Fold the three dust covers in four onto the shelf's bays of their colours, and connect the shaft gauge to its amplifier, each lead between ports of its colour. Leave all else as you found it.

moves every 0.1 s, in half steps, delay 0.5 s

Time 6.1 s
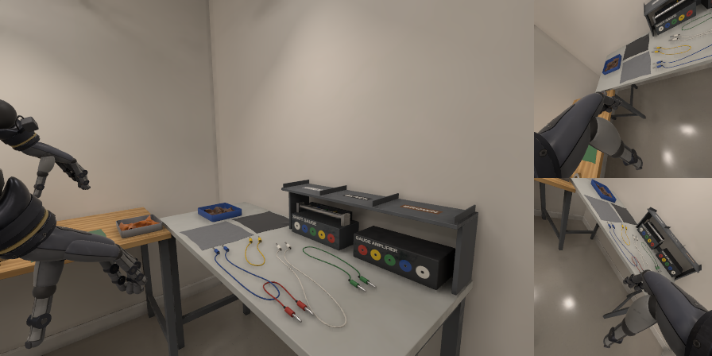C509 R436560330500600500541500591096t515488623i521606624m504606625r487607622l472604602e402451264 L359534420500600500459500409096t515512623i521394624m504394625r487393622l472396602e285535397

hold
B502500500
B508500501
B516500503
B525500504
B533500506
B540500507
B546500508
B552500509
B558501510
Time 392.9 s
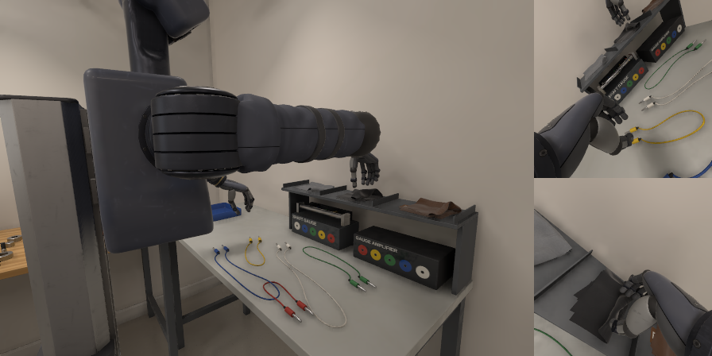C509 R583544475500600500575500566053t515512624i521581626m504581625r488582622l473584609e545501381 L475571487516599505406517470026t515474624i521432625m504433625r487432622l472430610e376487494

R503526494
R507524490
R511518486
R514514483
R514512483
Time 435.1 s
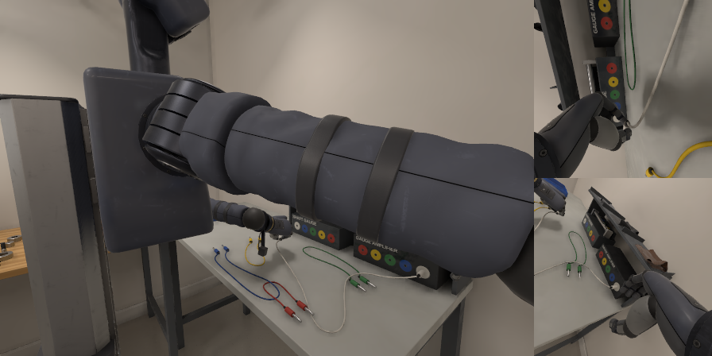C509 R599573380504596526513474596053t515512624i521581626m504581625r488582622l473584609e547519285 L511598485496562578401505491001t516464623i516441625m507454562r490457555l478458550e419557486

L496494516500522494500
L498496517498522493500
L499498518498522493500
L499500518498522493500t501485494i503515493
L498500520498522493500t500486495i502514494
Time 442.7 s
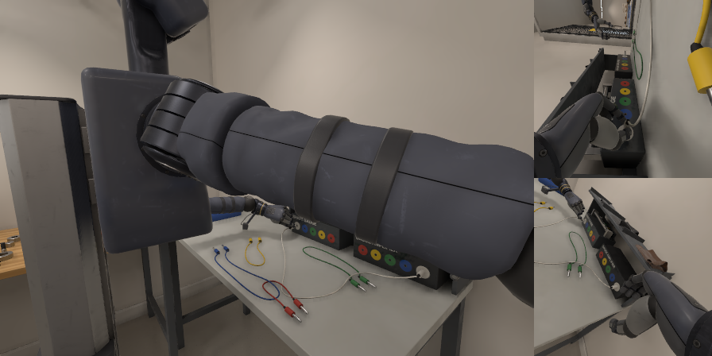C509 R598573380504596526513473596053t515512624i521581626m504581625r488582622l473584609e547519285 L526600519575561527446531578000t516463623i517441625m507455563r490457555l478458550e418562482

L513502510
hold
L510500507
hold
hold
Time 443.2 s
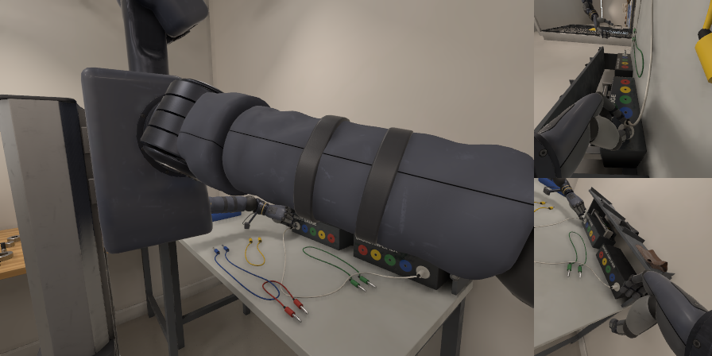C509 R598573380504596526513474596053t515512624i521581626m504581625r488582622l473584609e547519285 L528600521575561527446531578000t517463623i516441625m507455563r490457555l478458550e420562482

L507502504
L503502500
L500502500
L499502499
hold
R499500501 L499500499
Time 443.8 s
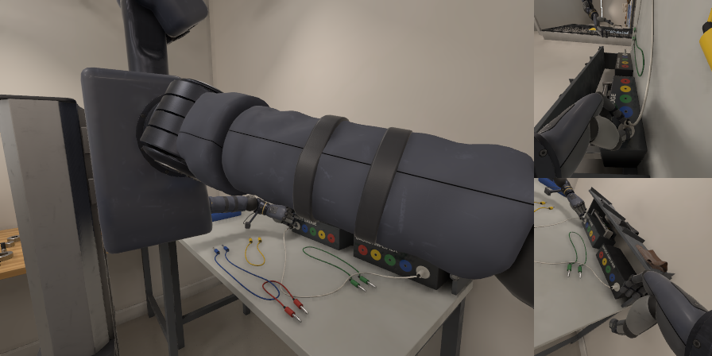C509 R598573380504596526513474596053t515512624i521581626m504581625r488582622l473584609e547519285 L528600521574561527446531578000t517463623i516442625m507455563r490457555l478458550e420562482

Lt501477490i504525488m500499499
Lt500485494i503517493
Lt500489496i502514495
L499502499t500485495i501518493
Lt500491497i501511496
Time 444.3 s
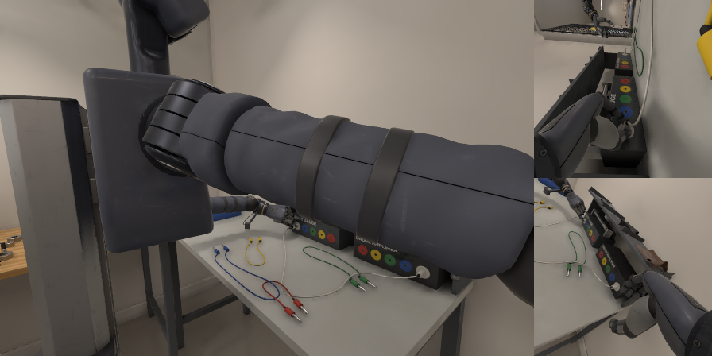C509 R598573380504596526513474596053t515512624i521581626m504581625r488582622l473584609e547519285 L528600521575561527446531578000t516463623i516441625m507455563r490457555l478458550e419562482

Lt500496499i501504499
Lt501500500i501499500
Lt501502500i501498500
Lt501503500i501497500
Lt500504500i500497500
R501500499 L501500499t500506500i499496500m500501505r500502504l501502504
Lm500502507r500501503l500501503
Lt500503501m500500507r500502507l501502506
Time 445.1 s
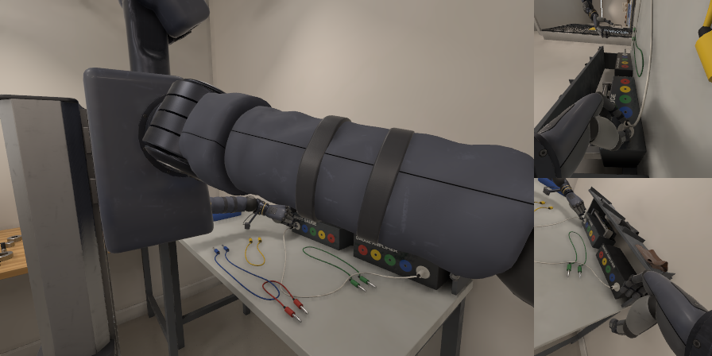C509 R598573380504596526513474596053t515512624i521581626m504581625r488582622l473584609e547519285 L527600521575561527446531578003t515465624i516439625m507454562r490457555l478458550e419562482

Lm500500503r500501504l500501503
Li499500500m500500502l501502503
Lm500500502r500500502l501501503
Lr500500502
L499496499m499500502r500500502
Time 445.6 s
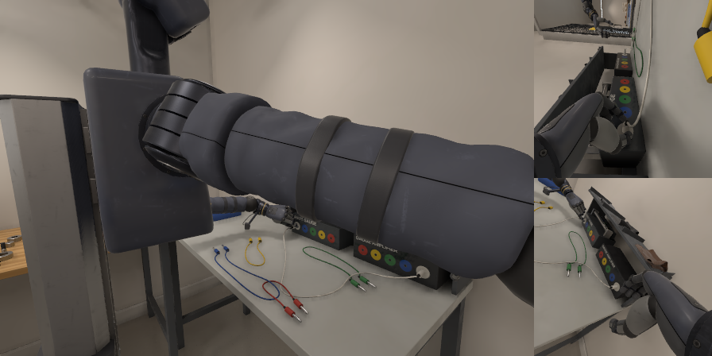C509 R598573380504596526513474596053t515512624i521581626m504581625r488582622l473584609e547519285 L528600520575561527446531578011t515471624i516434625m507456566r490458558l478459553e419562482

L491484495m499500502r500500502
L481474491l500499501
L476468491m500500502
L471468492
L467474494
L462482497m500500501e462494497
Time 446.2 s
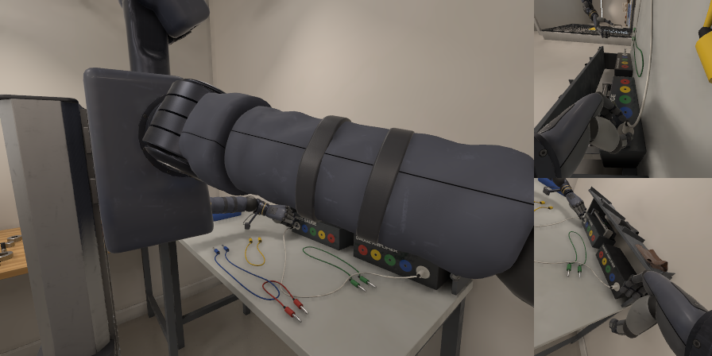C509 R599574380504596526513474596053t515512624i521581626m504581625r488582622l473584609e547519285 L527599520575561527446531578012t515472625i515433625m506456572r490459564l479462559e417562482

L455486504e462494494
L449488510
L445490517
L445492520
L447494524
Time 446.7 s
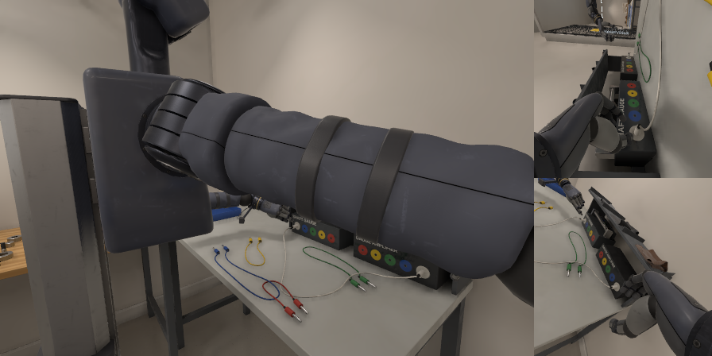C509 R598573380504596526513474596053t515512624i521581626m504581625r488582622l473584609e547519285 L521592518574561528446531578012t515472625i515433625m506456574r490459566l479461560e409559483

L448494525
L453494527
L460492525
L463492525
L465494525
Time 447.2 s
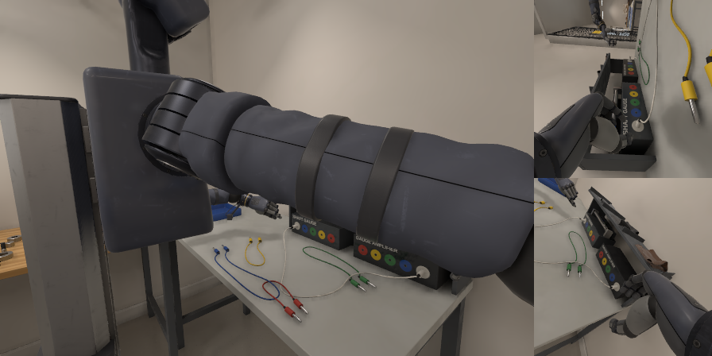C509 R598573380504596526513474596053t515512624i521581626m504581625r488582622l473584609e547519285 L506589522575561528446531578012t515472625i515433625m506456574r490459566l479461560e396556482

L471494525
L475494521
L485498513
hold
L500500500
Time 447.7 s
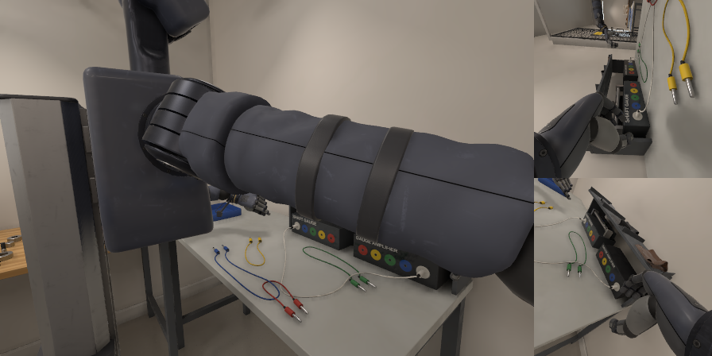C509 R598573380504596526513474596053t515512624i521581626m504581625r488582622l473584609e547519285 L494587529575561527446531578012t515472625i515433625m506456574r490459566l479461560e391552483

hold
hold
Rt500497501i500504501m500496498r500499500
Rt500490501i498511501m501479488r500484495l500495500
Rt500485501i496519499m501467470r501468480l503473493
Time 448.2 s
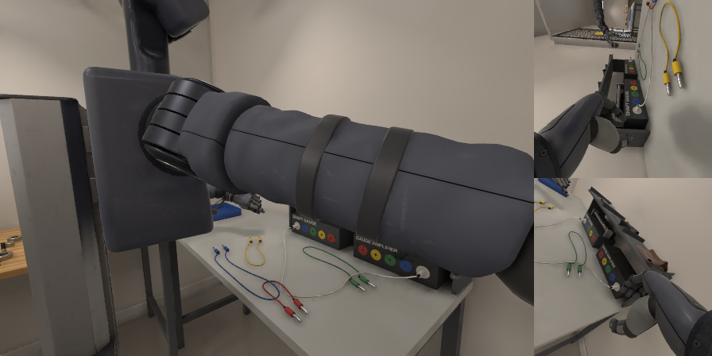C509 R599574380504596526513474596053t515512624i521581626m504581625r488582622l473584609e547519285 L490586532575561527446531578012t515472625i515433625m506456574r490459566l479461560e390551484

Rt500484499i495518497m502472461r502462457l506458474
Rt500485498i497510498m501485464r502476455l505464455
Ri498505499m501495480r501491471l503484462
Ri499503499r501499490
Rm500500497r500500498
Rr500500498l500500498
R499500501499502499500t500510502i500489502r500501496l500500497
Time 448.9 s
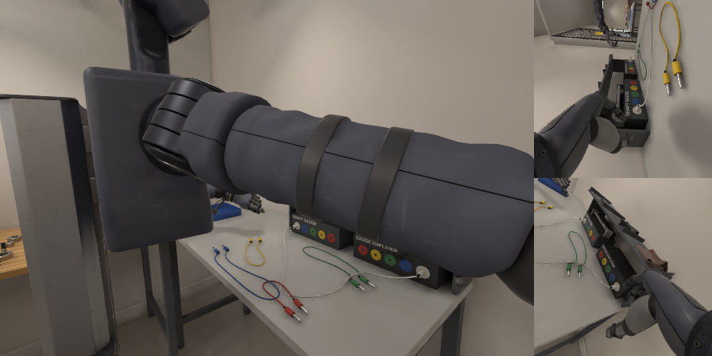C509 R598573380504596526513474596063t515495625i516602625m505546588r489543588l477546592e547519285 L490586532575561527446531578012t515472625i515433625m506456574r490459566l479461560e390551484

R493502507494506495500t500517501i500482502
R489502514490508490500t500515501i500484501
R485502519488510489500t500511500i500488500
R484502520488512489500t500512500i500488500
R484504523488512486500t500513500i500488500e510482510
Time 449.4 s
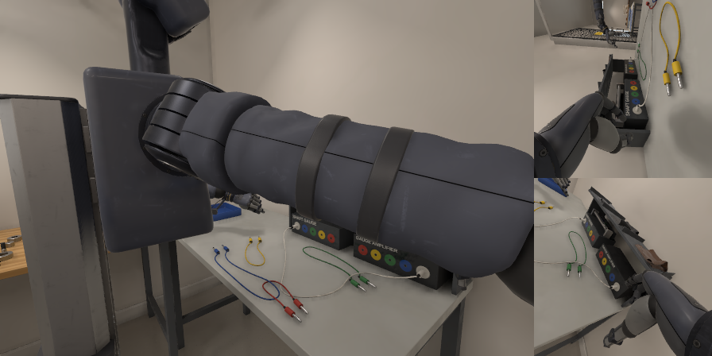C509 R598574380504596526513474596071t515488623i515605624m506544574r490539569l479539562e547519285 L490586532575561527446531578012t515472625i515433625m506456574r490459566l479461560e390551484

R482504525487512485500t500511500i500488500
R479506525485514486500t500509500i500488500
R478508526485514486500t500509500i500495500
R478506529485514483500t500509500i500495500
R480506527485516483500t501505499i501492499r500500499l500501499
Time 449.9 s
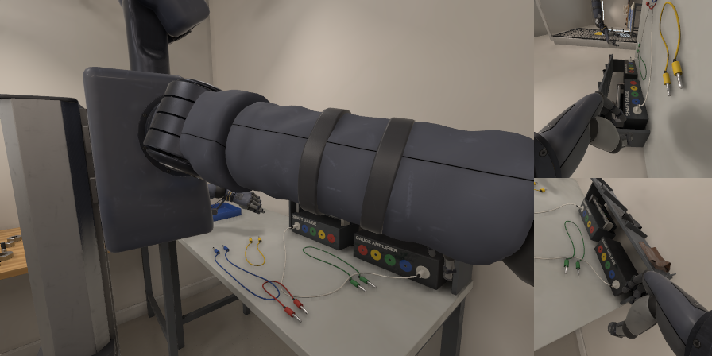C509 R596574384514598516520481596036t515511625i515580625m506544574r490540566l479539560e548515286 L490586532575561527446531578012t515472625i515433625m506456574r490459566l479461560e390551484

R478508529485516483500t500500499i500498500r499500500
R477510530484516482500t500507498i500494498r500500499
R474510533484518482500t499499500i499502500r500500501l500500501
R474510533484518482500t500502500i500496499r501500500l501500500
R474512533483518484500t501509498i502490497m500500497r500500498l501500498
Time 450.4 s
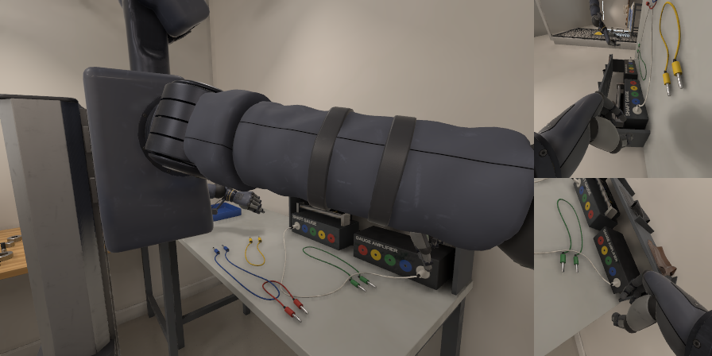C509 R590576391529596500530491595014t515526625i515568626m506544574r490540566l479539560e551518292 L490586532575561527446531578012t515472625i515433625m506456574r490459566l479461560e390551484

R476512535484520485500t502517495i503483494r500500497
R478510540487522488500t500497501i499506502m500500501r500500501l500500501e512522583
R480510544490524490500e508520590
R480514547491526489500e501522595
R482518549491526489500
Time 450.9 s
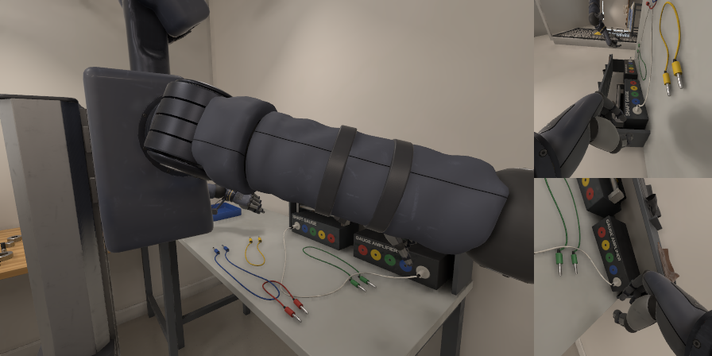C509 R585578398542589481544498590009t515529624i516562624m506544574r490540566l479539559e556525307 L490586532575561527446531578012t515472625i515433625m506456574r490459566l479461560e390551484

R482520549490526490500
R482520549491524492500
R483522544491524492500
R486524539493524490500
R485524536493522490500
